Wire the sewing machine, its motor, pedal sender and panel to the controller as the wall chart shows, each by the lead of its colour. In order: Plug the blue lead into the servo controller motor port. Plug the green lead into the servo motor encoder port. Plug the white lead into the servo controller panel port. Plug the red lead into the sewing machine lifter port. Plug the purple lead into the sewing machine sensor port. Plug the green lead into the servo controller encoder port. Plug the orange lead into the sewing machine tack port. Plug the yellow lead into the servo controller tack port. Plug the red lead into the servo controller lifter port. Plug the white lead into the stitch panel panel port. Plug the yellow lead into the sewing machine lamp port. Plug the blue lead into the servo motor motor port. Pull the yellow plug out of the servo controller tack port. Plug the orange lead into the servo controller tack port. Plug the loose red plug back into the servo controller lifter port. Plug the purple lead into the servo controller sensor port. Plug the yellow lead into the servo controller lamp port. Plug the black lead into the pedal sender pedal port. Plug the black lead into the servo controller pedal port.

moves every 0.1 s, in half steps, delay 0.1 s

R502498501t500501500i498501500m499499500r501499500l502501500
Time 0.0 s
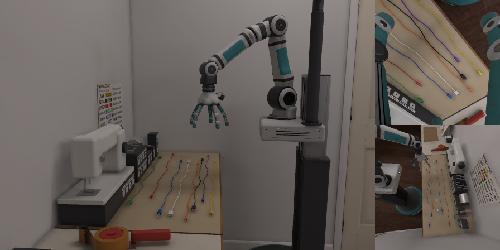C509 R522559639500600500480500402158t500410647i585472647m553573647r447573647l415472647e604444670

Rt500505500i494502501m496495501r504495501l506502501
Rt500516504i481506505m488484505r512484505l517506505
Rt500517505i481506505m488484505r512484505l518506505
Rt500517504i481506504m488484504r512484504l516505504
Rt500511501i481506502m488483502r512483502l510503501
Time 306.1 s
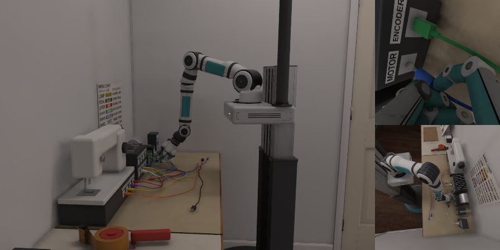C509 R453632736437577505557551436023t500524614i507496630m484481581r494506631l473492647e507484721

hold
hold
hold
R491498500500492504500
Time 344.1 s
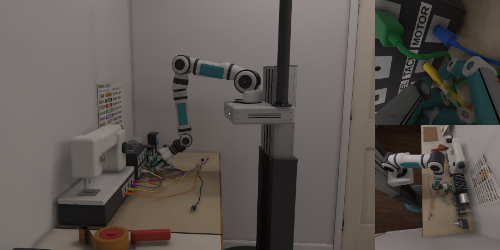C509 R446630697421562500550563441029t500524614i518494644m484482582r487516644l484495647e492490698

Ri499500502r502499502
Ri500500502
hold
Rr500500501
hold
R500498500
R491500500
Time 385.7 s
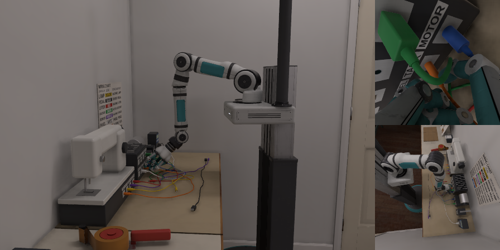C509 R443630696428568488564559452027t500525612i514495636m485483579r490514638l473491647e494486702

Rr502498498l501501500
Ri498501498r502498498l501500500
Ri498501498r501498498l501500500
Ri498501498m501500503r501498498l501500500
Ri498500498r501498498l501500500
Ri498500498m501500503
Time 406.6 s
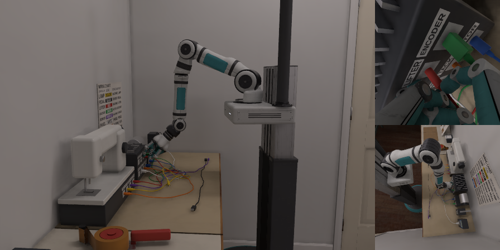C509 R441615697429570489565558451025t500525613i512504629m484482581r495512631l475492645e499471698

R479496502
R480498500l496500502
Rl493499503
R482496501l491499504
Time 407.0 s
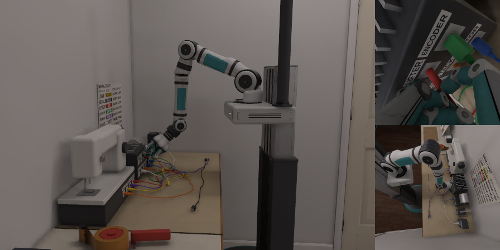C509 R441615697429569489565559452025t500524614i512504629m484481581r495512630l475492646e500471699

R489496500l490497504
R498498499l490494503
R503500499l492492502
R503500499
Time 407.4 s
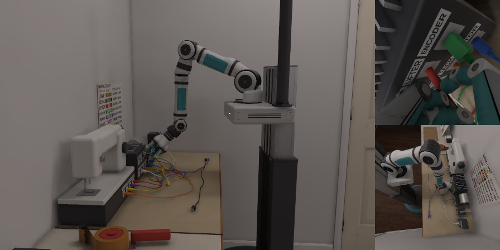C509 R442615697428569489564559452024t500525613i511502630m484482582r494510630l470492648e499471699

R503498499
hold
hold
R501496498m501500503l503501499
R504496500i494501496r505497496l502501499
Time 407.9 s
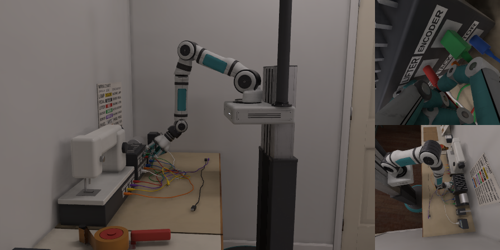C509 R442615697428568489564560452023t500524614i510500630m484481581r494508630l468490648e499471699

R507498499m501500503
R507498499l501500500
R507498499
Rm501500503
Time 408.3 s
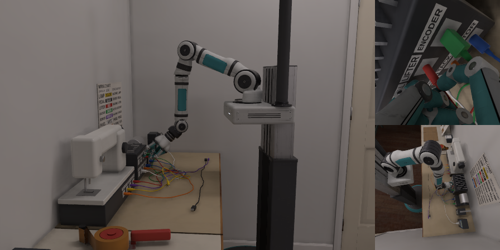C509 R443615697428568489564560452023t500525612i510499631m484482580r494508630l470491647e500471699

hold
R503498499
Ri502499502m501500503r499502502
Ri501500500r499501500
Ri501499500m501500503r499502501
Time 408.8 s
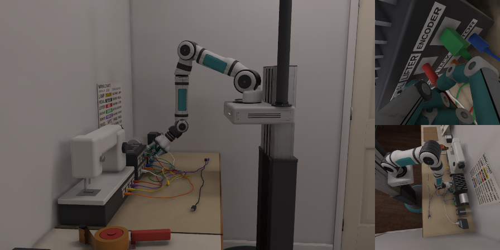C509 R443615697428568489564560452023t500525612i510498631m484482579r494508631l470490648e500471699

Ri502498502r499502502
Ri502498502r499502502
Rr498502502
Ri502499502r498502502
Ri502499502
Ri502499502r499502502
Ri502499502r499502502
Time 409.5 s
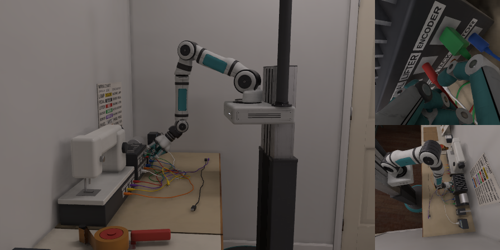C509 R443615697428568488564560452027t500525612i515496635m484482578r491513635l470490648e500471699

Ri502499502m501500503r499502502
Ri502499502r498502502
Ri502499502
R504496502i502499501r499502501
R514484502500502500500i502499501r499502501
R524472504500508500500i502499501r499502501
R537462510500518500500i502499501
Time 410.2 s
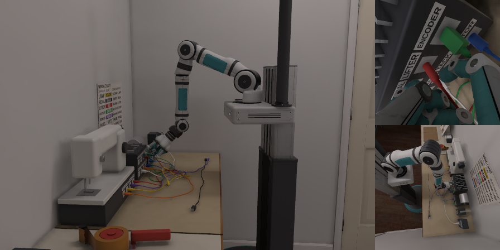C509 R445613697428568489564560451029t500526611i517494637m485482578r489515637l470490648e501468699

R542460519500526500500i502499501m501500502r498502501
R549462528501532498500i502499501
R552468536501534498500i502499501
R551474538501536498500i502500501m500500502r499502501
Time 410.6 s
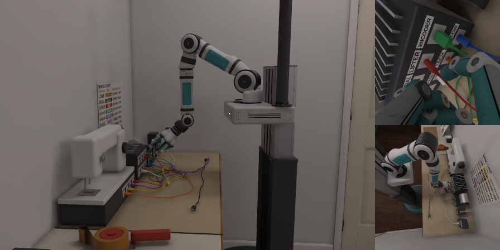C509 R454605702428569504553559440030t500526611i519493638m485483577r487517638l470490648e506460697

R548480539499538497500i502500501r499502501
R546484538499538497500i502500501m500500502r499502501
R546486540500538500500i502499501r499502501
R546488540500538500500i502499501r498502501
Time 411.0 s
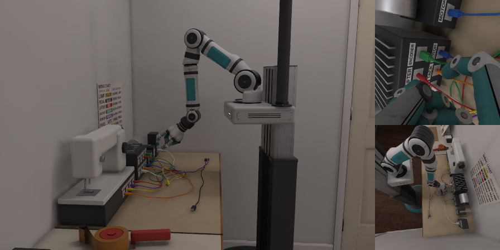C509 R463602710431570520538558428032t500526611i521493639m485483577r487519638l470490648e509456696

R543490541501538498500i502499501
R543492541499538497500i502499501r498502501
R543494541499538497500i502499501
R541494540501538498500i502499501r499502501
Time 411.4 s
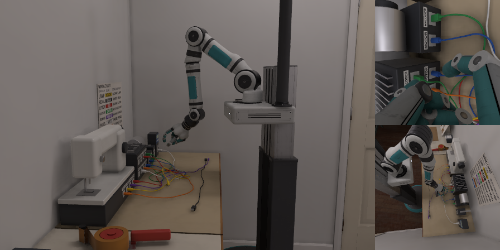C509 R474600720441571539515557419034t500526611i523492640m485483577r485521640l470490648e511453696

R542496539500538500500i502499501r499502501
R540498538498538499500i502499501r499502501
R540498538499538497500i503500501r499502501
R540498538501538498500i503500501r498502501
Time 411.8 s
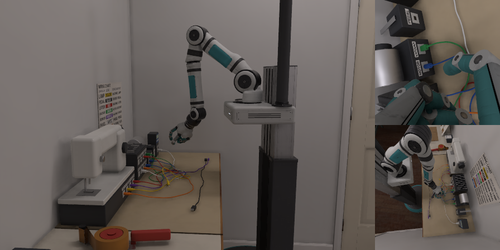C509 R482599729455572553493556418035t500526610i525491642m485483577r484523641l470490648e512452695

R540502538500536500500
R542506539498536499500i502499501r498502501
R544508539498538499500i502499501r499502501
R543506541498538499500i502499501r499502501
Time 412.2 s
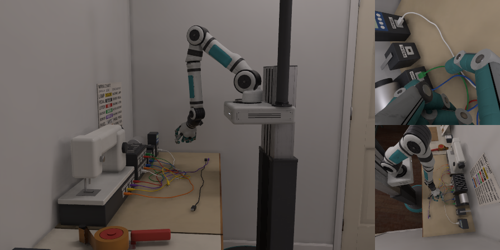C509 R492600737471572563471556422037t500526611i528491643m485483577r482525642l470490648e512453698

R545506542498538499500i502499501r499502501
R547508543498538499500i502499501
R547510543498538499500i502499501m500500502
R546514545500538500500i503499501m500500502r499501501
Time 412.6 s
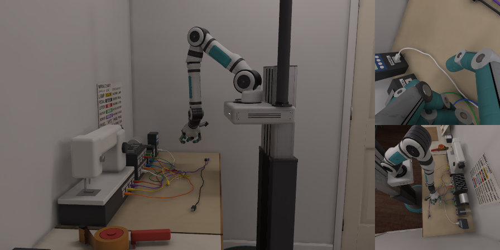C509 R501602746489574567451555432039t500526610i530490644m485483577r481527643l470490648e513455703

R548518545500536500500
R552524550498536499500i503499501
R555528553498536499500r499501501
R556538556500528500500i502499501
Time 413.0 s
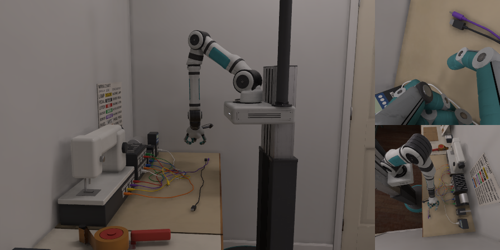C509 R512607757508574567434554447039t500526610i533489645m485483577r480527643l470490648e515460712

R559548555500520500500
R554554551i502500500
R545556542i502500500r499501500
R533556528
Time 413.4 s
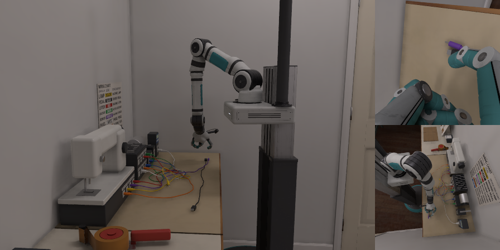C509 R524618768516574565429554455040t500526610i535489645m485483576r479528644l470490648e518471725

R521550516
R510538507
R504528502
R503514499
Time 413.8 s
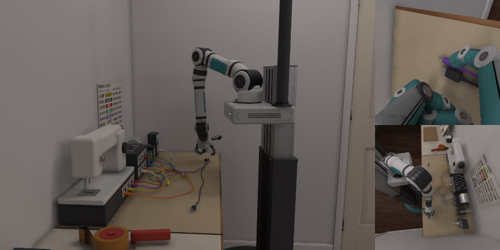C509 R528627771516574565429554455041t500526610i536489645m484483577r479529644l470490648e518478730

hold
R501498498
hold
hold
hold
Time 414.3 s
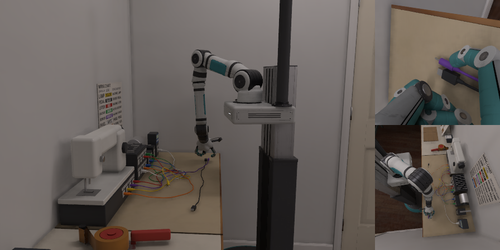C509 R528629772516574565429554455041t500526610i536489645m484483576r479529644l470490648e518481731

R519500493498490490500i501499501m503500515r499502502
R535502485497480481500
R543502482497476477500m503501515r499502502
R539504482496478479500
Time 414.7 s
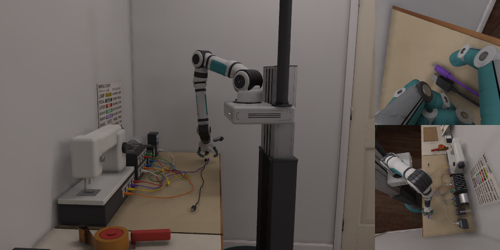C509 R532629770516574565438559448043t500526612i537488646m484482579r478531646l470490648e519481732

R525506489498486486500
R511510496
R501512498
R499512497
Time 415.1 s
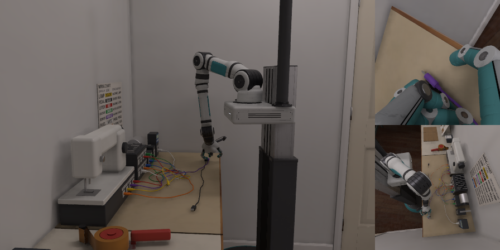C509 R536632768517574566448563442043t500525612i537488646m484482579r477531646l470490648e520484734

R501512498
R503512499m504501513
R509508500
R514502502
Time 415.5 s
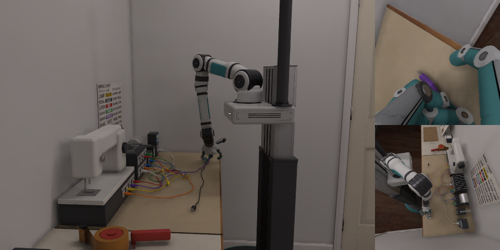C509 R537634768517573566448563443043t500525612i537488646m484481580r477531646l470490648e520487735

R519500502
R522500501
R522498501
R520498500
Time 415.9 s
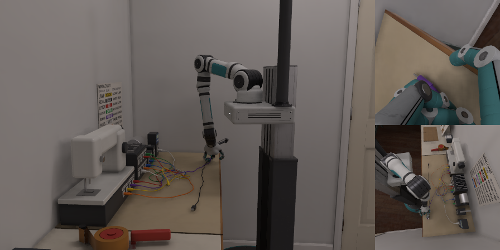C509 R541634768517574566448563442042t500525613i537488646m484481580r477531646l470490648e523487738

R520498500
R520498500
R522498501
R520494500
